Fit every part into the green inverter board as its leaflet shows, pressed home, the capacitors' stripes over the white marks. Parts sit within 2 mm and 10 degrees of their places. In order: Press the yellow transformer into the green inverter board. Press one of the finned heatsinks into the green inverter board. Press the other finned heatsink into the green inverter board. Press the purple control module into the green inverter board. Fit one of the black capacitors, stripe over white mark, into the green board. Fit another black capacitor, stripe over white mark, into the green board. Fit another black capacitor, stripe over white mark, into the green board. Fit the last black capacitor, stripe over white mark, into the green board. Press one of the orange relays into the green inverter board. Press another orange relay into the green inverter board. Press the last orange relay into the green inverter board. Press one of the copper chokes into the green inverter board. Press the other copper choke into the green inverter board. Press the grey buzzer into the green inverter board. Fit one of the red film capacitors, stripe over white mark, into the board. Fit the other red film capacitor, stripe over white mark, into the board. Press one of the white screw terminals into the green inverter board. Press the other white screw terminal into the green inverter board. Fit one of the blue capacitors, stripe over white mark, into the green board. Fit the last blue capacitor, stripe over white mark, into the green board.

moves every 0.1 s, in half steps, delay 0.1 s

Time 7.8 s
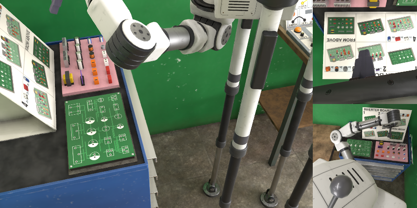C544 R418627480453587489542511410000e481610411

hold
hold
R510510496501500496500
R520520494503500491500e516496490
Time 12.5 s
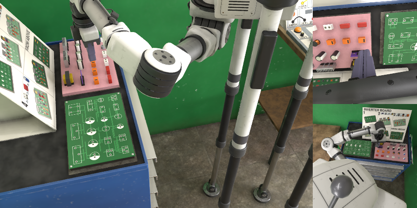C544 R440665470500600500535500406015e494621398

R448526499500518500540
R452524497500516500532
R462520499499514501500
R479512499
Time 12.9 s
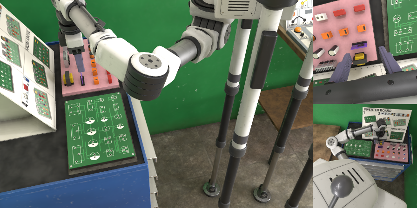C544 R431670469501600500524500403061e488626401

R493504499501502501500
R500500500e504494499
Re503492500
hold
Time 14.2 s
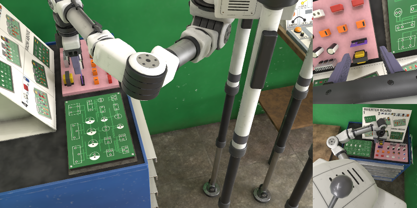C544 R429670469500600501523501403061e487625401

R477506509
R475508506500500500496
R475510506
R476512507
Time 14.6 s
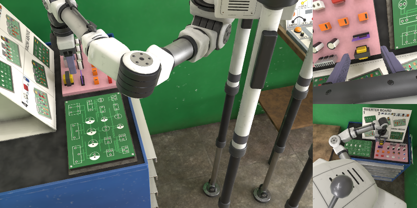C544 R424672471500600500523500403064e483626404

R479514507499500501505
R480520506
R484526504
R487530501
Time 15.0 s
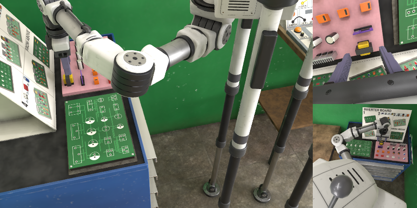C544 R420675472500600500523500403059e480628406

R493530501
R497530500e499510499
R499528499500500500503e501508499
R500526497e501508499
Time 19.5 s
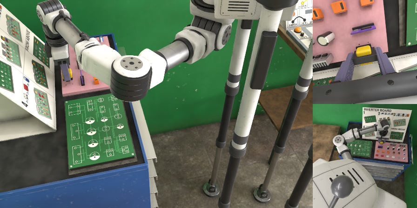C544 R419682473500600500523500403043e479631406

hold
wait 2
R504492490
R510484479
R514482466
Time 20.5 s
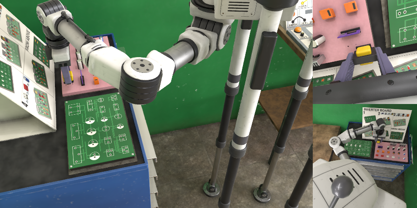C544 R422678462500600500523500403043e488630399

R521500436e549504473
R521496439e548502474
R521498445e545504477
R518500448e541504481
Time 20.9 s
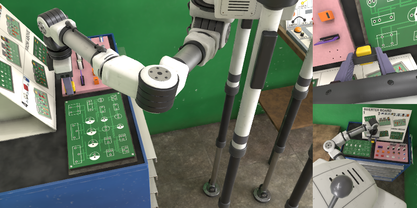C544 R426679449500600500523500403043e498631394

R515502453e535506484
R511506460e530506487
R508510469
R506510480
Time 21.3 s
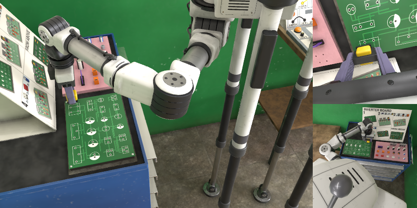C544 R429680440500600500523500403043e505632391

hold
hold
hold
hold
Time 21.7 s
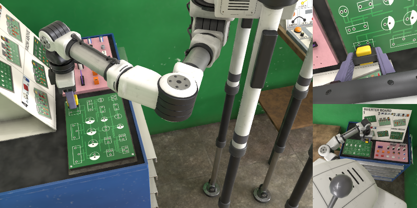C544 R429680439500600500523500403043e506633391

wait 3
R499500501
R499502501
R499506501
R500508500
R500508500
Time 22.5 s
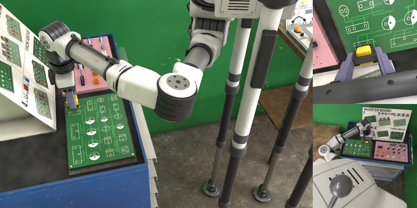C544 R429681439500600500523500403043e505633391

R500506500
R500504500
R500504500
R500504500
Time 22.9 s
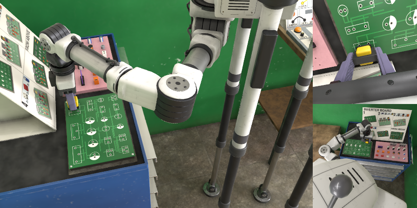C544 R429683439500600500523500403043e505634391

hold
hold
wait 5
R501500499
R501502499
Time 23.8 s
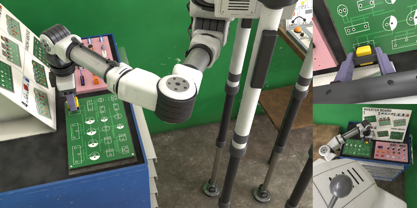C544 R429683439500600500523500403043e505634391

hold
R500502500
R499502501
R499504501
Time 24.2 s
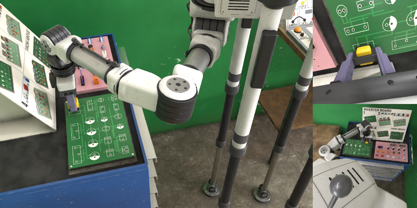C544 R429684439500600500523500403043e505634391

hold
R500504500
R501504499
hold
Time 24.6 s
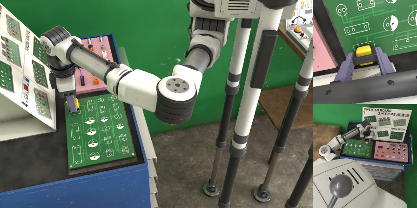C544 R429685439500600500523500403043e505635391

R501502499
R500504500
R500504500
R500504500
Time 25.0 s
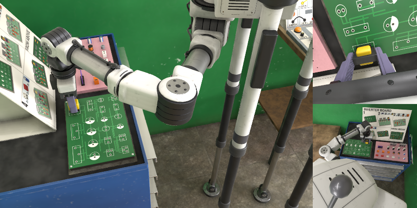C544 R429686439500600500523500403043e505635391

hold
R501502501
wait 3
R500504500
R500508500
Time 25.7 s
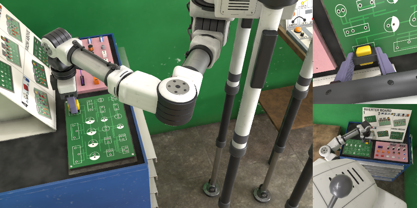C544 R429686439500600500523500403043e505636391

R500510500
R500510500
hold
R500512500
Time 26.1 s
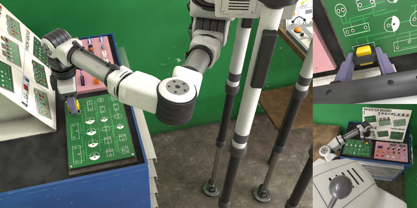C544 R429686439500600500523500403043e505636391

hold
hold
hold
R500502500
hold
R501500501
R501498501
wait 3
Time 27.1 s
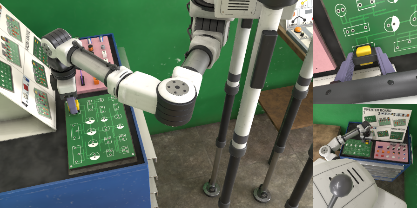C544 R429686439500600500523500403043e505636391

hold
hold
R500496500
hold
hold
hold
hold
hold
hold
R500498500
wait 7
R500500500500500500515
R500500500500500500512
hold
hold
hold
hold
hold
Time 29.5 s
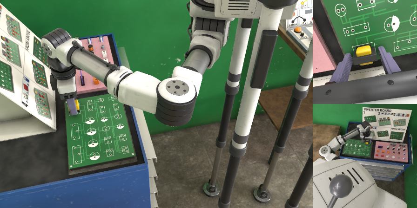C544 R429686439500600500523500403055e505636391

hold
R500490500
R501482499
R501476499
R500474500
R497468506
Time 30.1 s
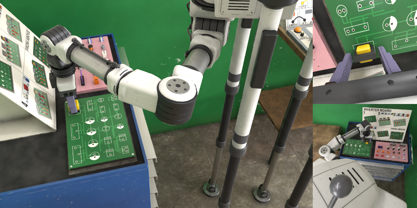C544 R429682438500600500523500403055e505634391

R496468513500500500504
R494472523
R490482533
R487488541e469484514
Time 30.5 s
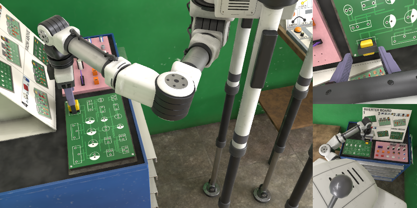C544 R429676442500600500523500403058e502631392

R486492545500500500503e466486517
R485496552e461490520
R482500558500500500504e455494523
R481500565e451492527
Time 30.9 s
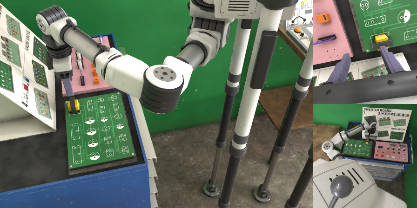C544 R425675452500600500523500403066e494629396

R481500571500500500505e448494530
R481500574e446494534
R478500574e446494537
R479502572e448496538
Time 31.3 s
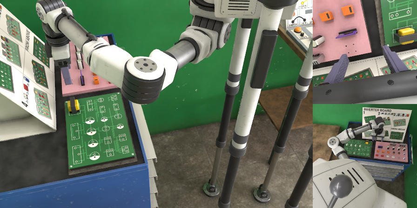C544 R422675467500600499523499403071e483628404

R481502568e451498538
R482502561e458498537
R483502557e462498536
R483500554e465496536
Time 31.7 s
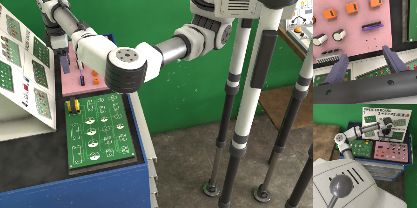C544 R418675480500600499523499403071e473627412

R483498551e466496534
R485498550e469496534
R485500547e470498533
R485502544e473500533
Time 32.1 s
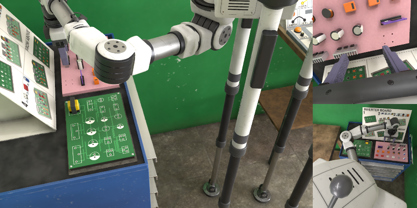C544 R414675491500600499523499403071e466626419

R485506541e475502531
R487512535e480504526
R490518527
R496524516
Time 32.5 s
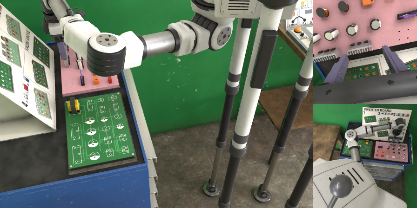C544 R412677499500600500523500403071e462627425

R497528509
R500528503
R501524501
R501520499
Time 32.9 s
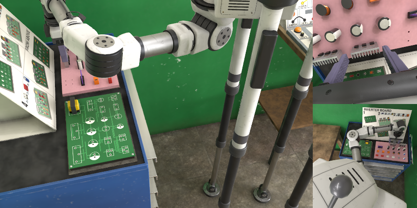C544 R411682501500600500523500403071e461630426

R501518499
R500514500
R500510500
R500506500
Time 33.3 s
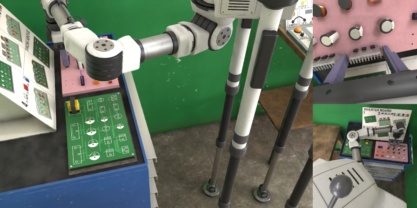C544 R411686501500600500523500403071e461632426

hold
hold
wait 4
R500504500
hold
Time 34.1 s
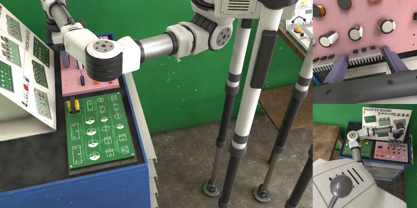C544 R411687501500600500523500403071e461632425

R500504500
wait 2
R500500500500500500460
R500500500500500500460
R500500500500500500460
hold
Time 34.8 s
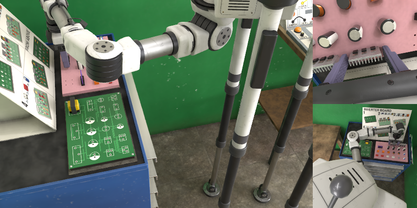C544 R411687501500600500523500403071e461632425

R500500500500500500460
R500500500500500500490
R500500500500500500490
R500496500500500500490
R500490500
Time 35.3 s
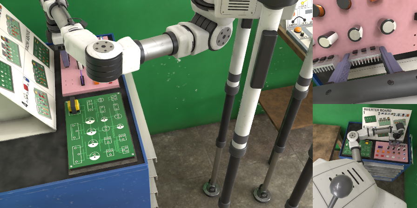C544 R411687501500600500523500403059e461632425

R499486499
R499486499e501486501
R500484500
R500480500
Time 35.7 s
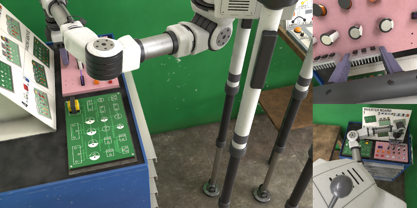C544 R411684500500600500523500403059e461630426

R500480500
R501484501
hold
hold
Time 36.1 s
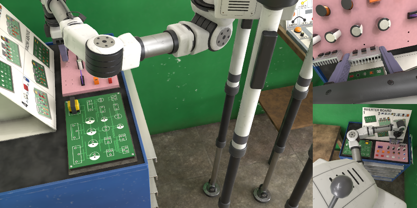C544 R411681501500600500523500403059e461629426

hold
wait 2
R499488499
R497478497
R500470492
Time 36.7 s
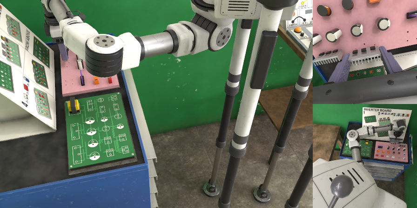C544 R411679500500600500523500403059e462628426

R503470483
R506474472
R507480465e520488474
R511484458e525490469
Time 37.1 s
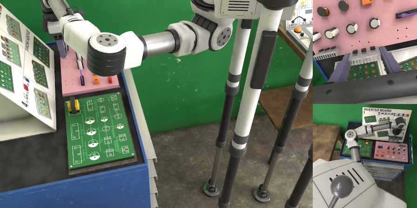C544 R412673495500600500523500403059e464626422

R514488452e530494464
R515494445e534500460
R518498439e539502457
R519498435e544504456
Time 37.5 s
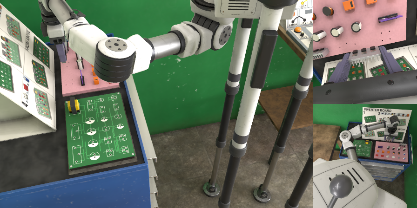C544 R415672484500600500523500403059e471625414

R519496429e548504454
R521496422e552504453
R524498416e559506452
R526500411e563508453
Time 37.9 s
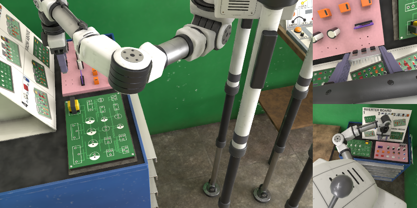C544 R419671468500600500523500403059e482626404

R525500407e565508454
R524500405e566508459
R524500405e565508463
R526500408e565508469
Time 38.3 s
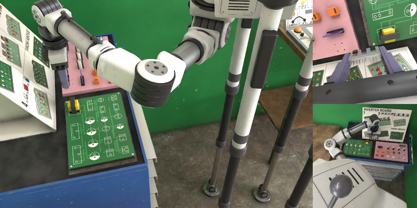C544 R424671449500600500523500403059e496628395

R525498412e561506473
R522496418e554506477
R518494422e552484484
R518500425e554472488
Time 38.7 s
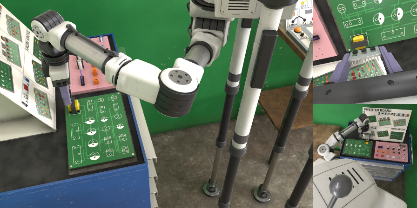C544 R429671431500600500523500403059e508628390

R517502426e549480490
R518504428e542498488
R518502431e538506490
R518504436e534506491
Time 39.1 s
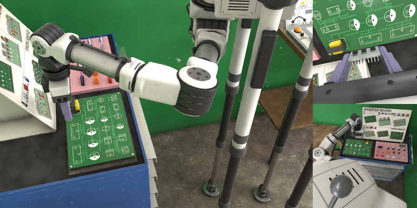C544 R432671416500600500523500403059e517627388

R517504441e530506493
R515502445e525504494
R514502449e521504496
R512504453e520504497
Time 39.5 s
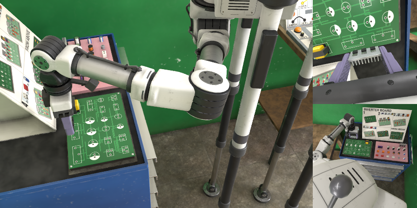C544 R436672404500600500523500403059e523628387

R511506458e517506497
R510510462e514508497
R508514463e511508497
R507520473e508510497
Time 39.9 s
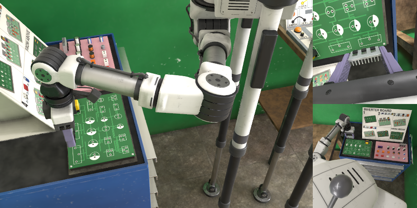C544 R438674396500600500523500403059e526629386

R506524483e508512497
R503526494
R501524499
R501520501
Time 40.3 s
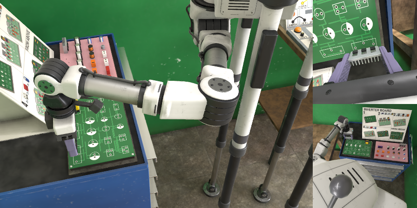C544 R438679394500600500523500403059e528632386

R501518501
R501516501
R501512501
R499506501
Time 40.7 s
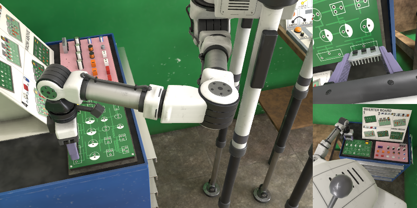C544 R439682394500600500523500403059e528634386

R499502501
hold
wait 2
R500502500
R501502499
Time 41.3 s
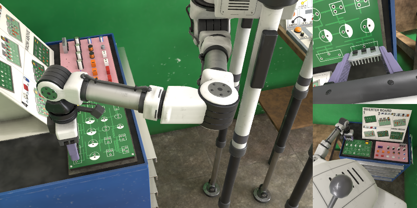C544 R438683394500600500523500403059e528634386

R501504499
R500504500
hold
R499502501
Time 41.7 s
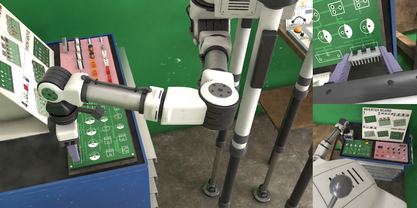C544 R438684394500600500523500403059e528635386

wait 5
R503500500
R501502501
R500504500
R499504501
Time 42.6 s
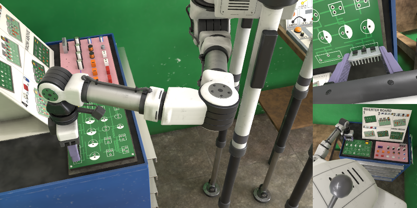C544 R439684394500600500523500403059e528635386

hold
R500502500
R500504500
R500504500
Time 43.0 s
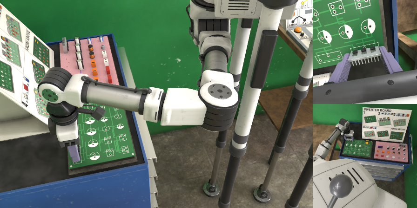C544 R439685394500600500523500403059e528636386

R500504500
R500504500
hold
R500502500
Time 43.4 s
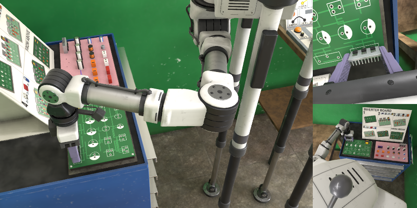C544 R439686394500600500523500403059e528636386

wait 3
R500506500
R500508500
R501510501
R501512501
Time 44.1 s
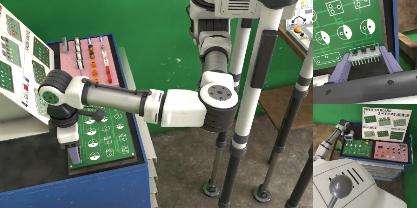C544 R439686394500600500523500403059e528636386

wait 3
R501514501
hold
hold
R500504500
R500506503
R500504503
R500502503
